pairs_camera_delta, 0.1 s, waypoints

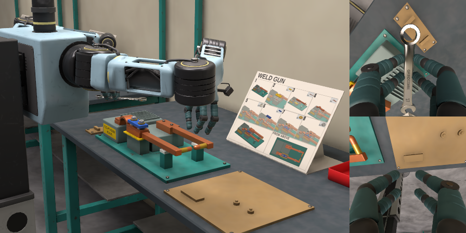R 69 30 1406, -17 97 19, 46 25 -85, 25, tips 19 -21 131, 19 21 132, -19 20 131, -19 -20 131. L -254 -80 1972, 3 94 33, 19 -33 92, 10, tips 19 15 131, 19 -11 130, -19 -12 130, -19 15 131. Base. Camera 611, 1 -96 -27

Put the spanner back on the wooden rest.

R: position x=+0 y=+0 z=+0 rotation rx=-0.1 ry=+0.3 rz=+0.0 grip=+1 thumb thumb_x=+0 thumb_y=+0 thumb_z=+0 index index_x=+0 index_y=+0 index_z=+0 middle middle_x=+0 middle_y=+0 middle_z=+0 ring ring_x=+0 ring_y=+1 ring_z=+0 | L: position x=-44 y=+3 z=+26 rotation rx=+1.2 ry=-30.3 rz=-8.6 grip=-10 thumb thumb_x=+0 thumb_y=-16 thumb_z=-7 index index_x=+0 index_y=+23 index_z=-13 middle middle_x=+0 middle_y=+27 middle_z=-16 ring ring_x=+0 ring_y=-29 ring_z=-16 | base forward=+0 left=+0 turn_left=+0.0
